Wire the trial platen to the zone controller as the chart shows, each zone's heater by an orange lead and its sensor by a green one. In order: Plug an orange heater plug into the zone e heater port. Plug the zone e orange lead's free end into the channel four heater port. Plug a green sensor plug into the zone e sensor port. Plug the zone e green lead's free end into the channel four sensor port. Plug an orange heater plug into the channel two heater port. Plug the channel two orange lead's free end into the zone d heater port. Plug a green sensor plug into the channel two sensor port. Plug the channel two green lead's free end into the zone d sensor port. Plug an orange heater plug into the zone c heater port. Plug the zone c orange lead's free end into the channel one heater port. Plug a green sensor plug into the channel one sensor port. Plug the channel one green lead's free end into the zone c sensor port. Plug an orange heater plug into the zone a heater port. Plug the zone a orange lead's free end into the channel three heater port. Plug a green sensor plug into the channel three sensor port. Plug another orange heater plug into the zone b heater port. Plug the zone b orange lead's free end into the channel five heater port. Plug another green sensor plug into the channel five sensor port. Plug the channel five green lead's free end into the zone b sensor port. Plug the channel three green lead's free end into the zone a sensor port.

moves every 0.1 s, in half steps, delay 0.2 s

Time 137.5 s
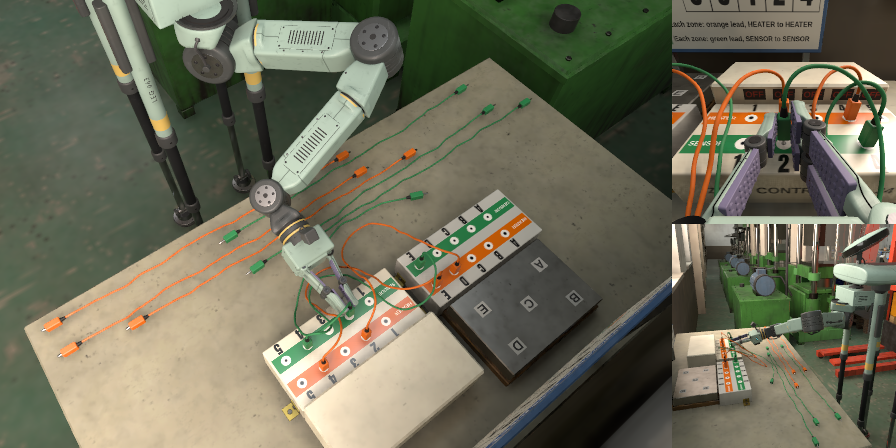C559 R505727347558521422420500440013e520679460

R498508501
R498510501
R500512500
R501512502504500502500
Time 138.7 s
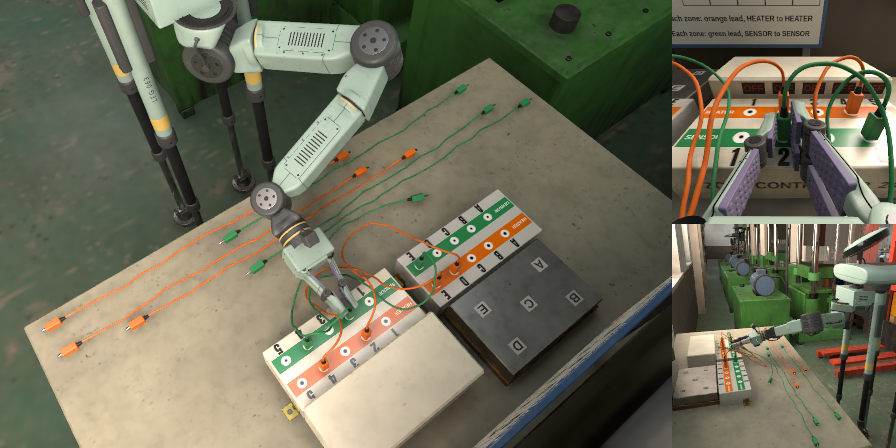C559 R505730347558522422420500440013e521680460

R501512502504500502500
R499506503501500502500
R499500503
R499494503
hold
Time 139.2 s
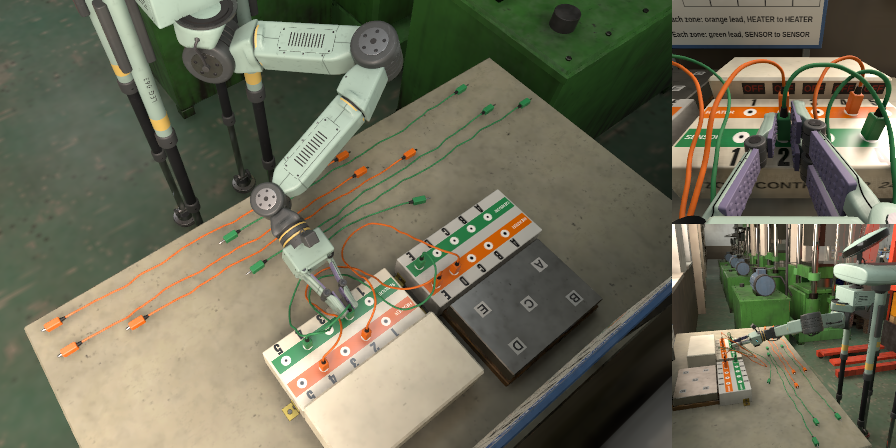C559 R505730347558521422420500440013e521681460

hold
R498496504499500498514
R498496504499500498508
hold
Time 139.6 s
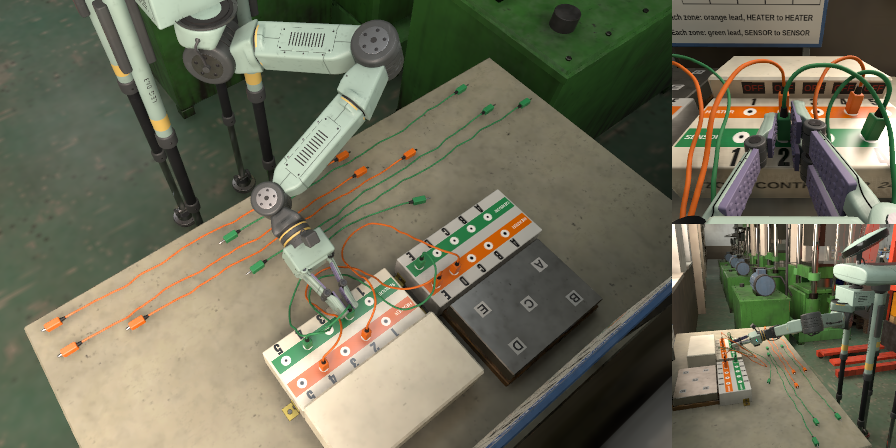C559 R505730347558522422420500440013e521680460

R500502500
hold
hold
hold
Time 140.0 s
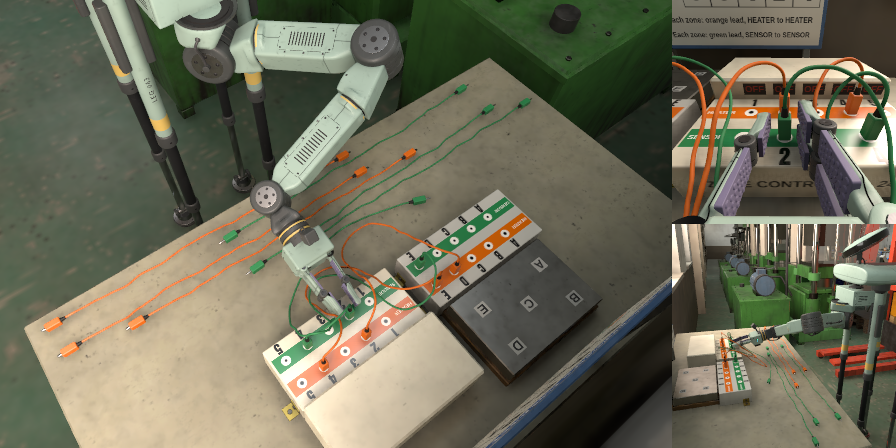C559 R504729348558521422420500440027e521680460

hold
R496498505
R490496514e498490501
R479490526
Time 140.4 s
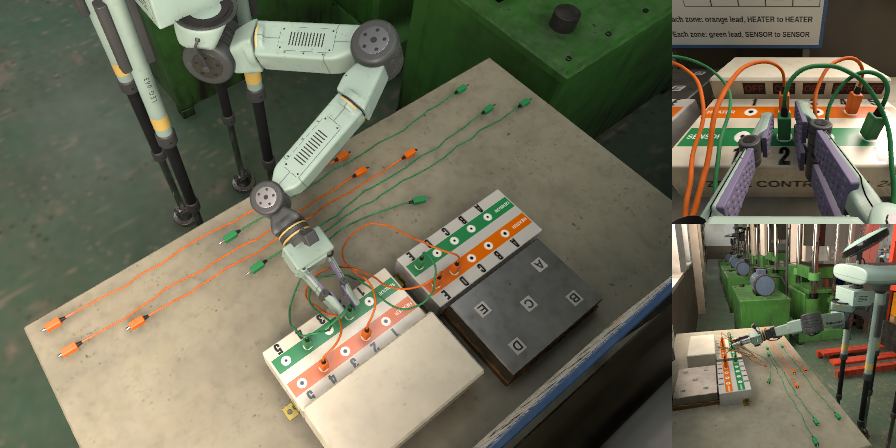C559 R504729348558522422420500440021e521680460

R473484535
R471476536
R475470534
R481474525
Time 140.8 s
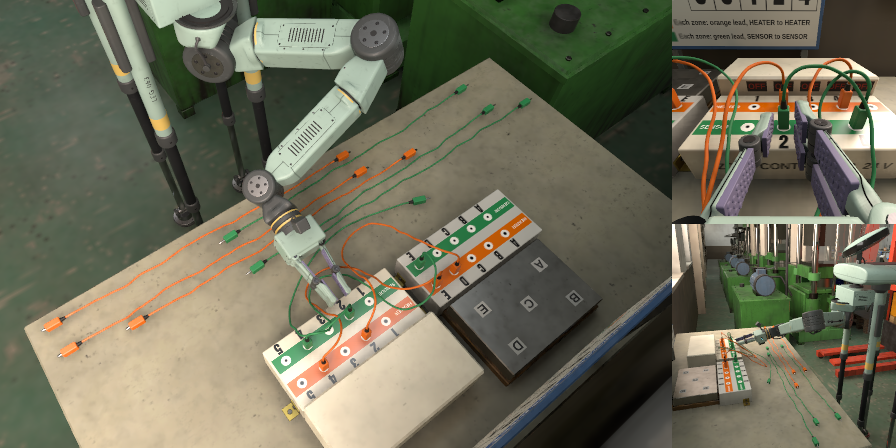C559 R500727354558522422420500440021e521678462

R488482515
hold
R500498500
hold
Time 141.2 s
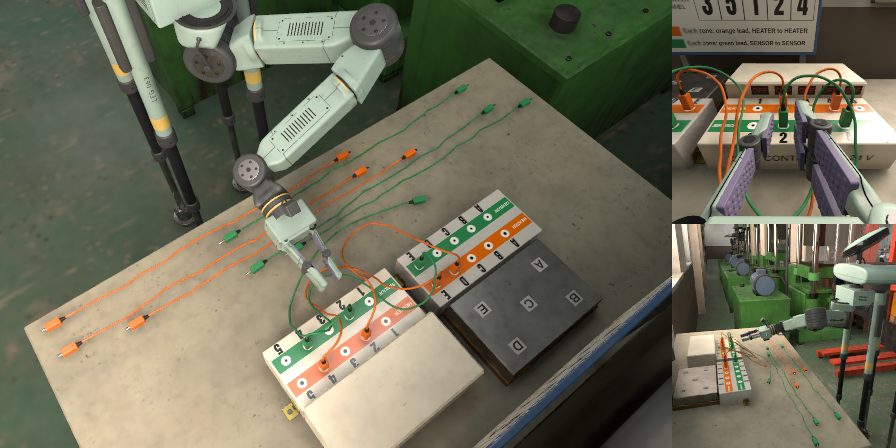C559 R496722358558522422420500441021e520674464

hold
R498492504
R498484511496502501500
R504480517489506502500
R512480518483512504500
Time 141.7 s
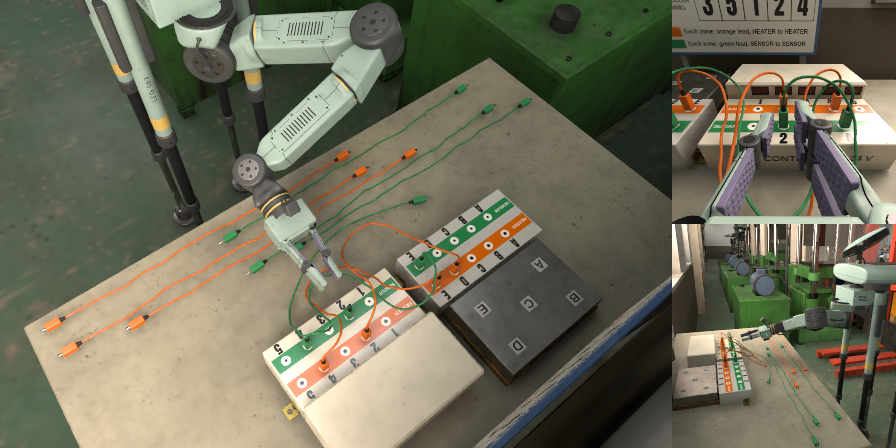C559 R496721358558522422420500440021e520674465

R521482520479522505500
R526486521479528505500
R530490523483534500500
R530492523488538496500
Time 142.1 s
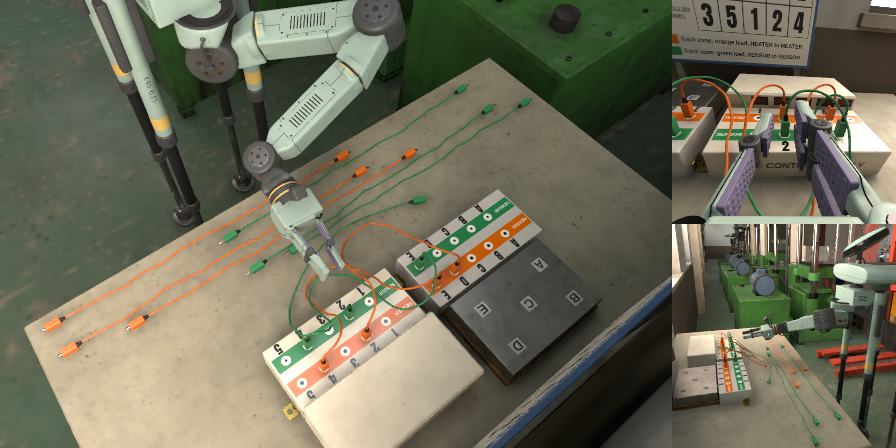C559 R498717362551514415415492448021e522675478

R530496523496538491500
R530498523501538487500
R526498521507538486500
R526500521509536484500
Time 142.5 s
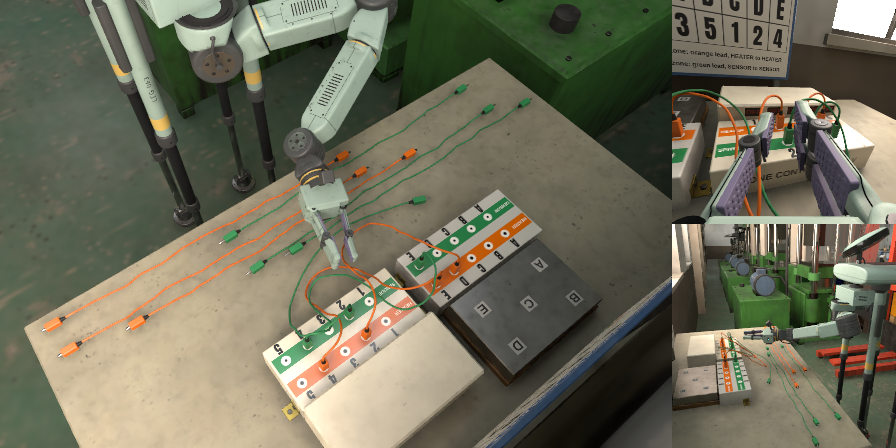C559 R504715367528505404405490471021e520678502

R523502520512534482500
R522506519514532481500
R522506519514530481500
R523506520517528482500
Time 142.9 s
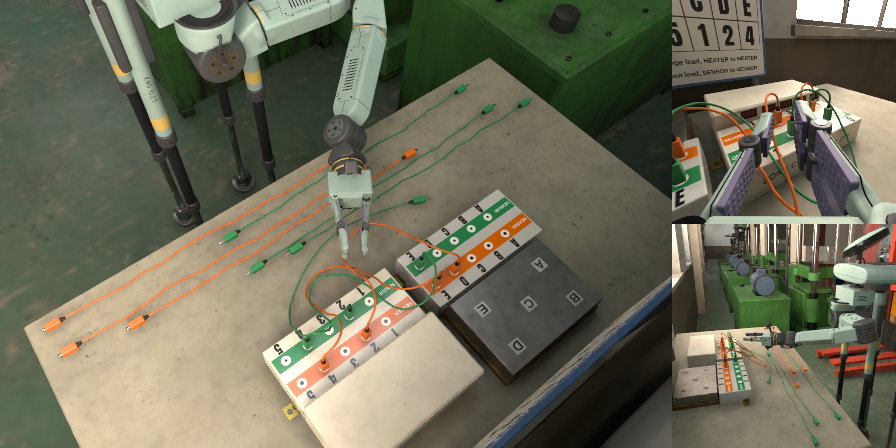C559 R510715371503510401400503497021e516684519

R522504522518528480500
R518502519518530480500
R517504518518528480500
R517506518517528479500
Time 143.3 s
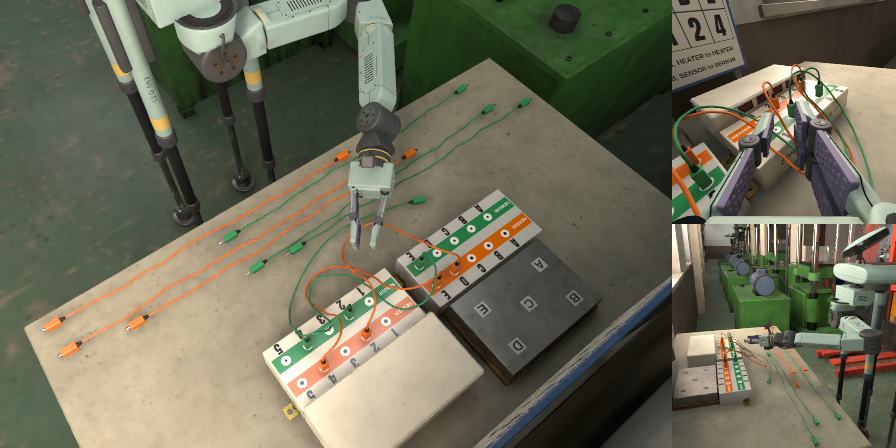C559 R514716375485523404403516519021e514696524

R515506519517528479500
R515506519520526479500
R515504519520524479500
R517504522520524477500
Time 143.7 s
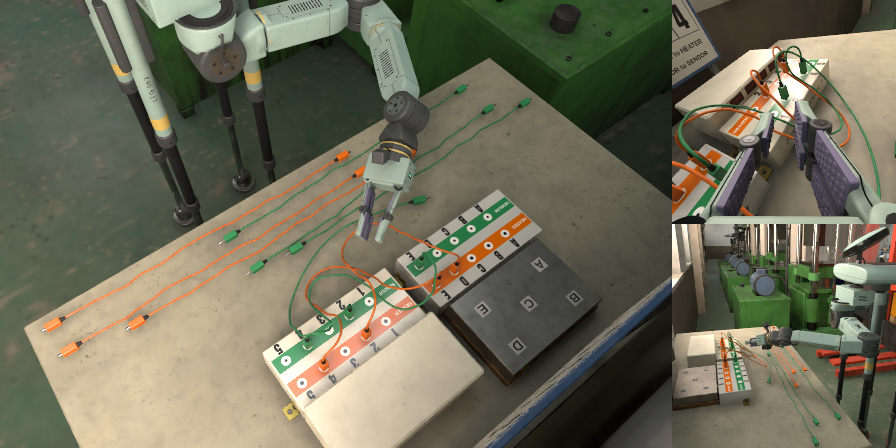C559 R518717380470538412413526541021e515699521

R519504521520524477500
R519504521522524478500
R519504521522524478500
R519506521522522478500
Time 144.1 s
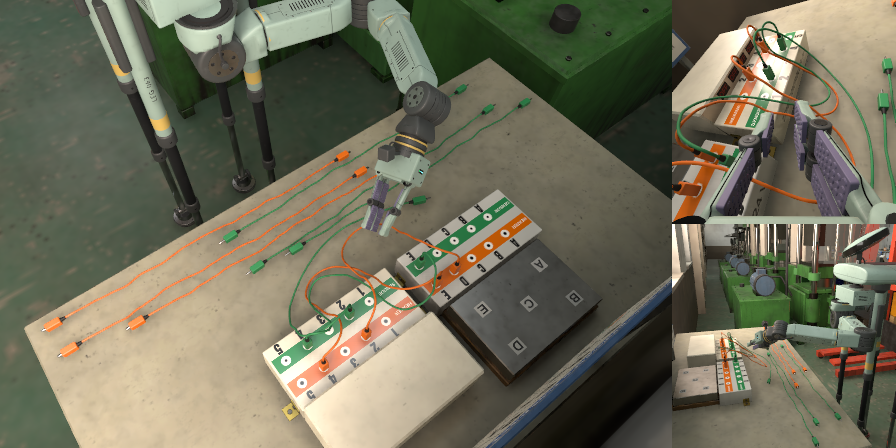C559 R522718384463555425427532560021e518691516

R519506521522522475500
R519508521522522475500
R517506522522522475500
R518506524522520475500
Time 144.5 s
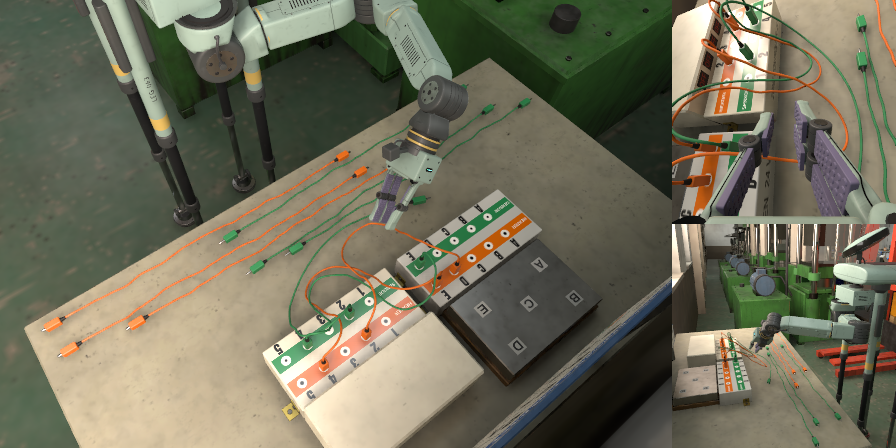C559 R526719389462572442444532576021e519683510

R520506525522518475500
R522506529524518474500e492450474
R523508530525516473500
R523508530525514473500
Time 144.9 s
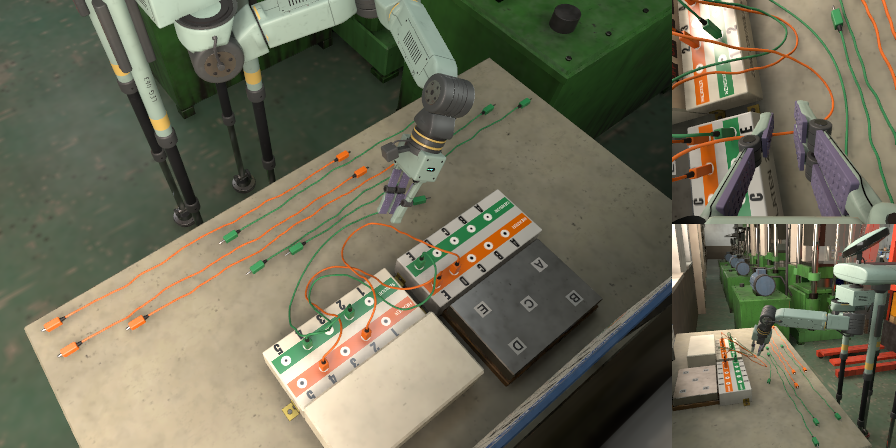C559 R530721394469586459461528588021e519675504

R524508532524512472500e497478485
R524510532524510472500e499490491
R525512536523506470500e499500496
R527514540525502469500e497496499
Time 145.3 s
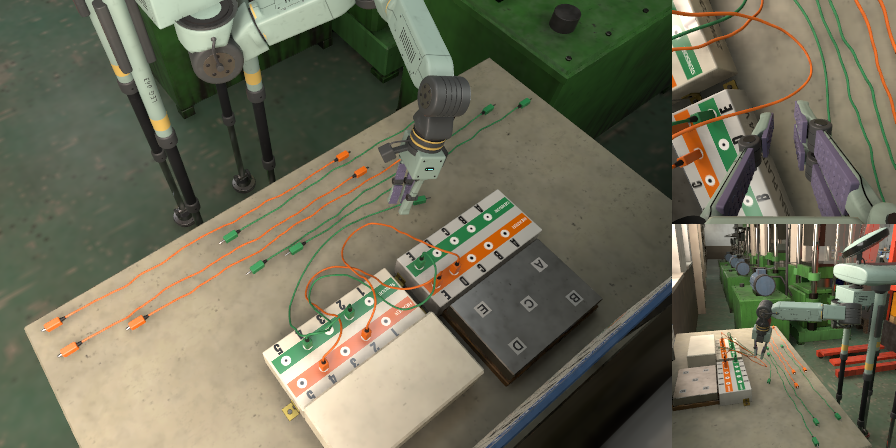C559 R535722400484596478476517595021e517666500

R527516544523496470500e499502506
R528518549520494469500e498500511
R525524548517492474500e501510516
R522530540513490479500e504522517
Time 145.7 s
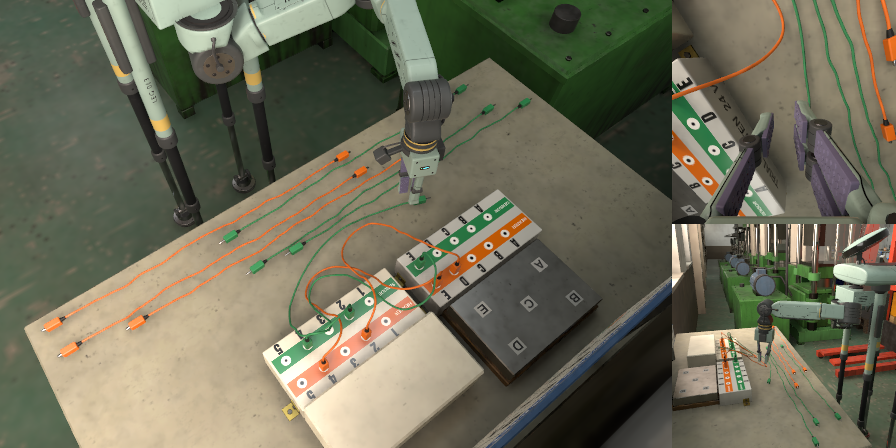C559 R540725409505600496480505598021e517666500

R515530526507492488500e505524511
R506522513
R501512504
hold
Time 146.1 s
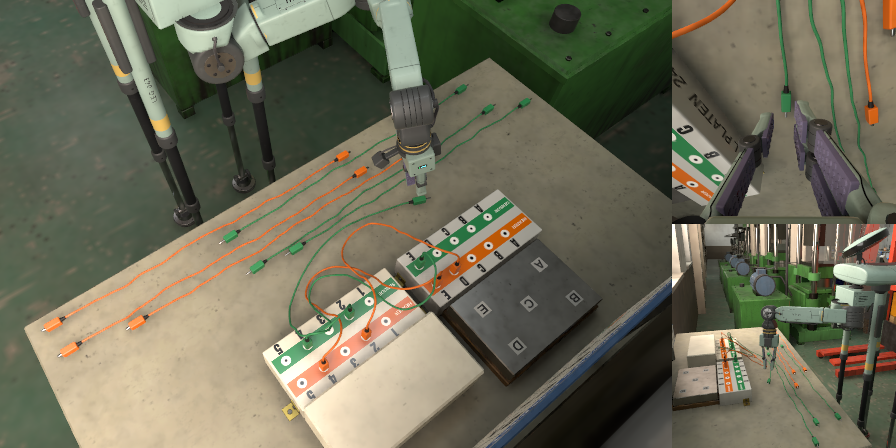C559 R545731417520598505475500597021e518670503

hold
hold
R500504500
R500514500
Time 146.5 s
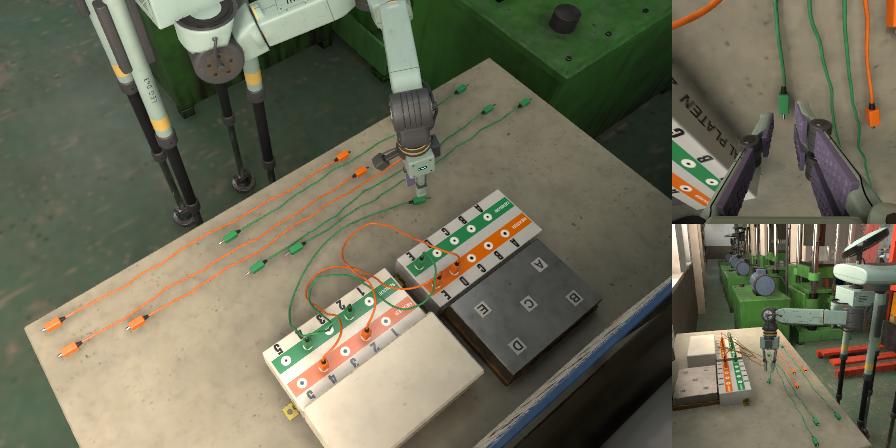C559 R545732417520598505474500597021e518671504

R500528500
R500540500
R500546500
R501544497
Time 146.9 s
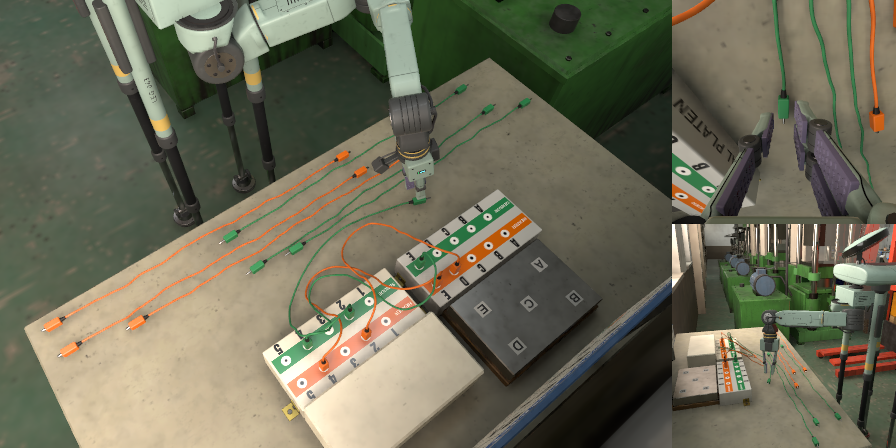C559 R545736418520598505474500597021e518672504

R499534498
R499522498
hold
R500502500
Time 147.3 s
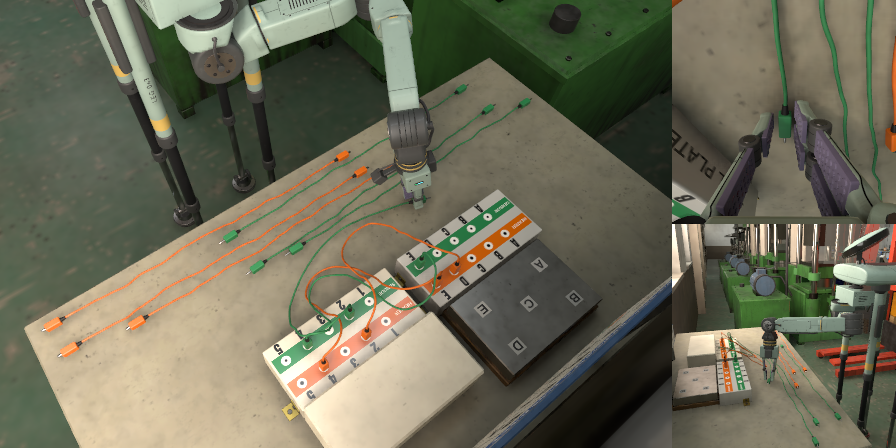C559 R545745417520598505475500597021e520676503

hold
hold
R501500502
R502500503
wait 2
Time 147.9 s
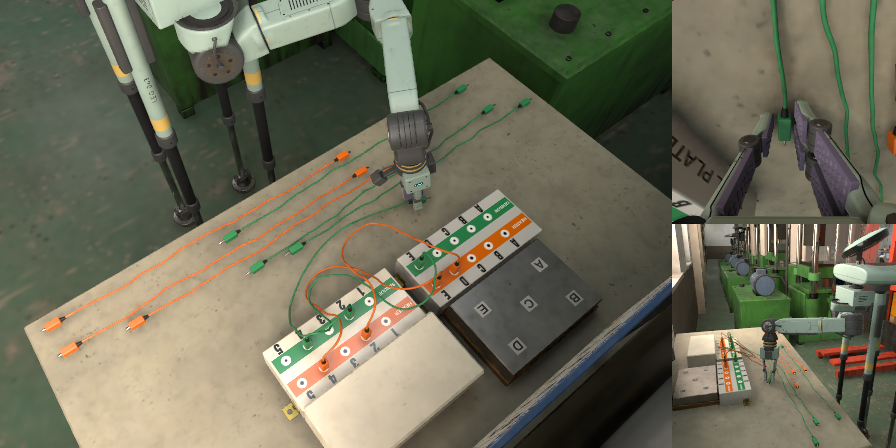C559 R545745417520598505475500597021e520677503

hold
R500500500502500499479
hold
hold
hold
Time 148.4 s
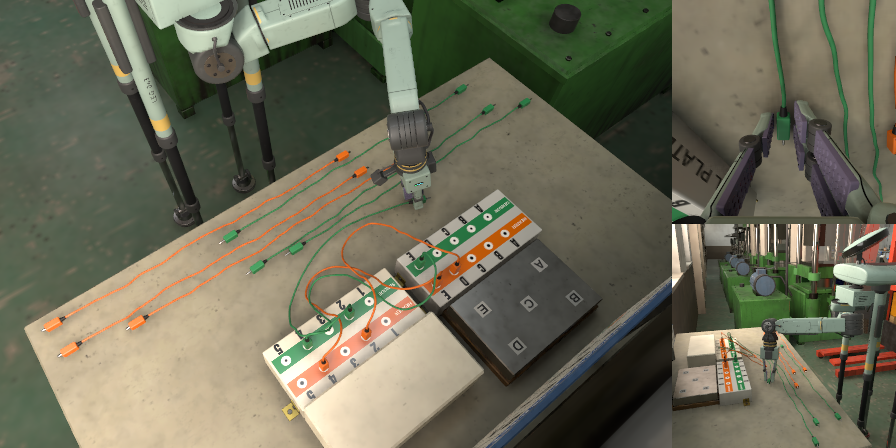C559 R545745418520598506475500597019e520676503

hold
hold
hold
hold
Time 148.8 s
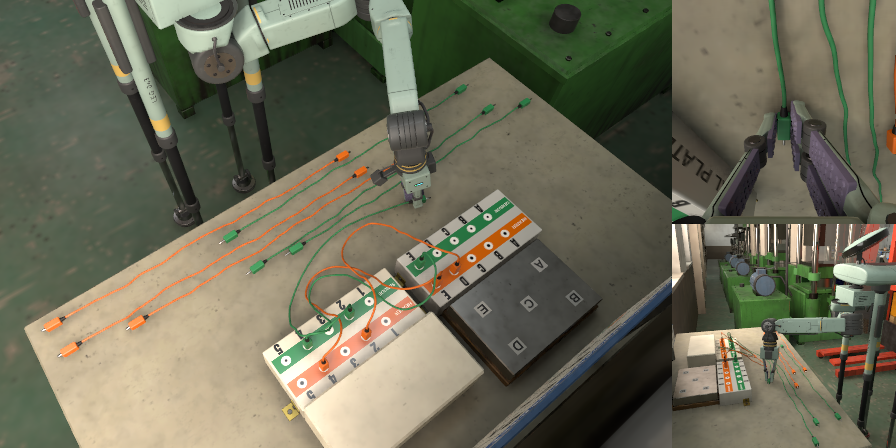C559 R545745418520598506475500597013e520676503

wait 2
R499490498498500501500
R499480498498500504500
R497464499495500511500
R496454501492502517500
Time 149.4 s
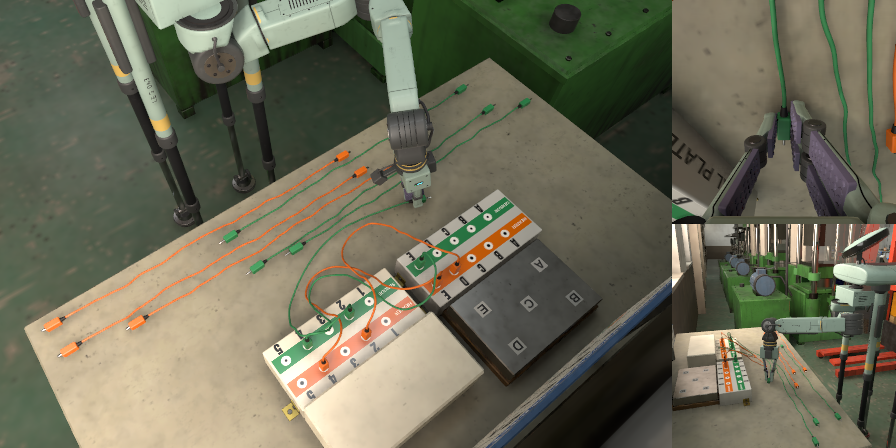C559 R545744417520598505475500597013e520676503

R494452499489502527500
R492454498486502533500
R490456500485500534500
R490460500485500534500
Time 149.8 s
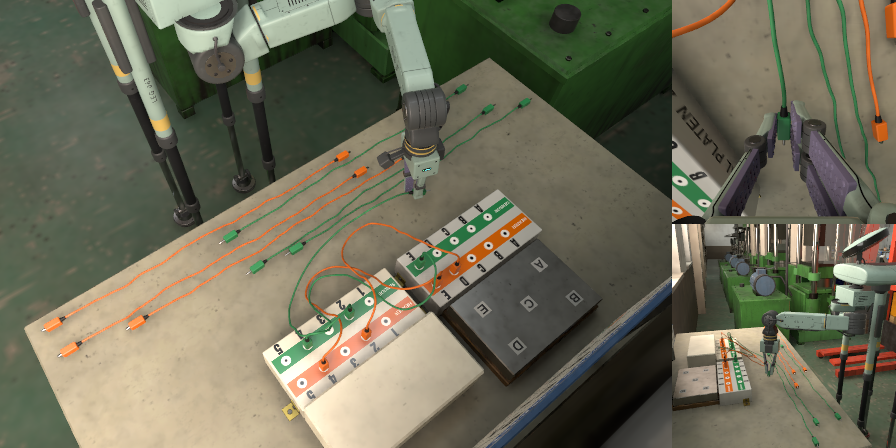C559 R544735417505600499475502597013e519676505

R492464498485500534500
R491466497485498534500
R491468497486498533500
R491470497486496533500
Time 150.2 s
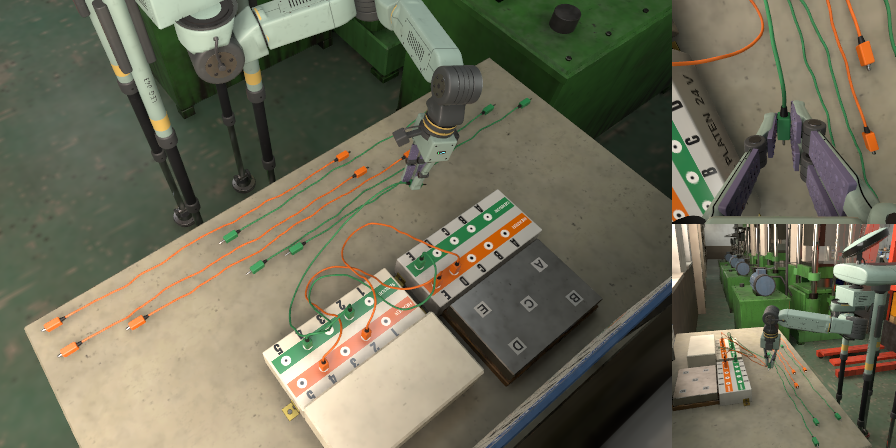C559 R542726417480597487474507596013e519680507

R492472496485496534500
R492472498485496534500
R493472497486494536500
R492472496487492535500
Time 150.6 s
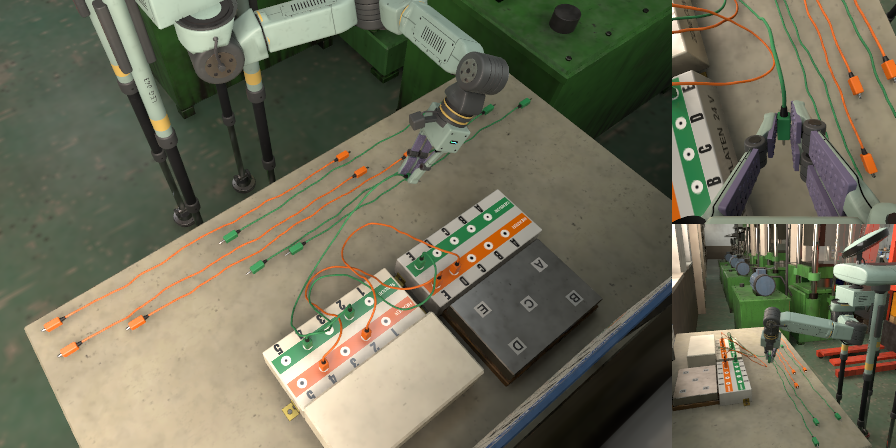C559 R540720416457587476469511595013e520685506

R492472496486492533500
R492474496486492533500
R493474497486490533500
R492474496486488533500
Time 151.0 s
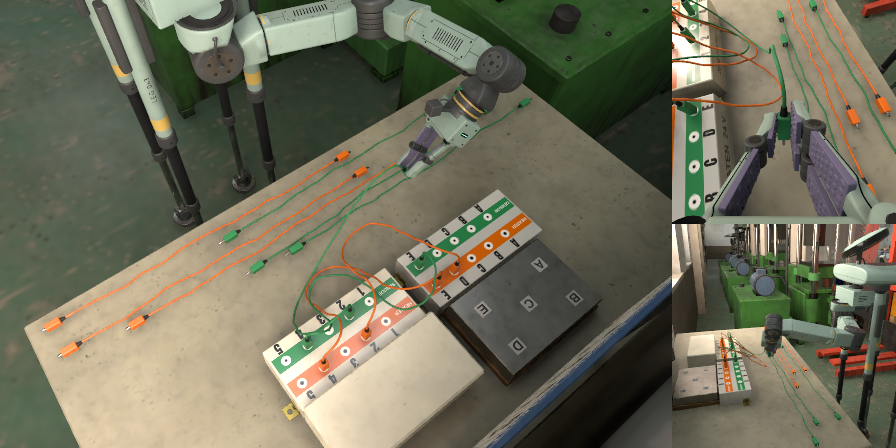C559 R539714416439571465461511591013e521692505

R494474494486488533500
R494474494486488533500
R495474496488486532500
R495474496488484532500e492530520
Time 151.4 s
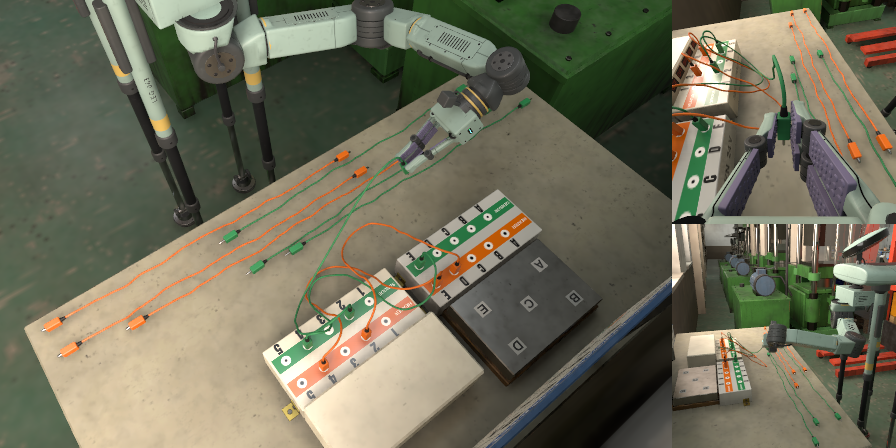C559 R537708415427551454451509587013e521699506

R496474493488484532500
R494476492488482532500
R494478492487480531500
R496478493489480529500
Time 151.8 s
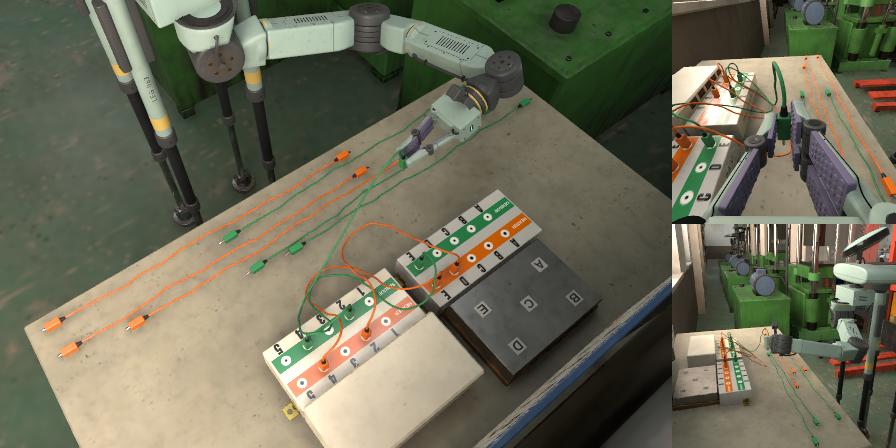C559 R536702413424528441440504580013e520705510

R498480494490480528500
R498480494490478528500
R499482491490476528500
R499484491490474528500
